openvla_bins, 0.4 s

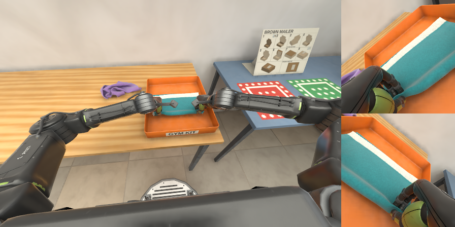R 153 -16 633, -7 60 80, -16 -80 58, 3, tips 18 42 123, 20 60 125, 4 59 125, -13 54 122, -28 56 109. L -61 -6 625, 6 58 81, -2 81 -58, 5, tips 18 -41 122, 21 -61 125, 4 -62 125, -12 -57 121, -28 -58 109. Base. Head -5 52. Camera 527, 0 -62 -79

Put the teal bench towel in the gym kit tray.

128 131 125 115 129 127 0 128 128 128 128 128 128 128 128 128 128 128 128 128 128 128 129 132 124 115 128 128 0 128 128 128 128 128 128 128 128 128 128 128 128 128 129 128 128 128 128 128 128
